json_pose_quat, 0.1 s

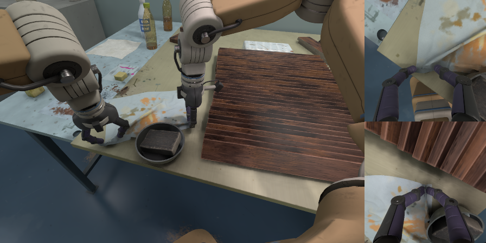R 429 -242 796, 0 0 -100, -94 34 0, 0, tips 0 -6 146, 0 7 146. L 478 -1 806, 25 -2 -97, -10 -100 0, 37, tips 0 27 146, 0 -27 147. Camera 119 -40 1178, 61 -34 -72, -48 -88 0
{"right": {"position": [0.429, -0.242, 0.796], "rotation": [0.000, -0.574, 0.819, 0.001], "gripper": 0.000, "thumb": [0.000, -0.006, 0.146], "index": [0.000, 0.007, 0.146]}, "left": {"position": [0.478, -0.001, 0.806], "rotation": [0.006, 0.991, -0.049, 0.127], "gripper": 0.037, "thumb": [0.000, 0.027, 0.146], "index": [0.000, -0.027, 0.147]}}

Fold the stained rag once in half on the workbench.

{"right": {"position": [0.429, -0.242, 0.794], "rotation": [0.000, -0.574, 0.819, 0.002], "thumb": [0.000, 0.027, 0.122], "index": [0.000, -0.039, 0.109]}, "left": {"position": [0.482, 0.004, 0.830], "rotation": [0.012, 0.986, -0.091, 0.140], "gripper": 0.036, "thumb": [0.000, 0.026, 0.146], "index": [0.000, -0.026, 0.147]}}
